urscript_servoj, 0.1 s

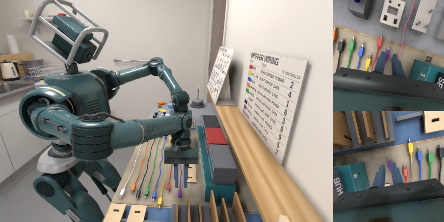R joints 98 40 -106 96 -97 94 -38, 490 -257 47, 2 -33 -94, -100 -5 -1, 18. L joints 108 19 -120 90 -80 85 -22, 479 145 47, -2 34 -94, 100 6 0, 18. Torso joints 358. Base. Camera 492 -765 506, -9 93 -36, 100 9 -1
servoj([1.7080, 0.7027, -1.8536, 1.6704, -1.6981, 1.6322, -0.6563]) # right
rq_move(213) # right
servoj([1.8828, 0.3282, -2.1014, 1.5657, -1.3880, 1.4806, -0.3870]) # left
rq_move(213) # left
set_torso([0.358])
set_base([0.000, 0.000, 0.0000])

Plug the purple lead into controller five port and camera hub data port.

servoj([1.6984, 0.6936, -1.8852, 1.6650, -1.6992, 1.6011, -0.6211]) # right
servoj([1.8581, 0.3214, -2.1123, 1.5635, -1.4084, 1.4583, -0.3814]) # left
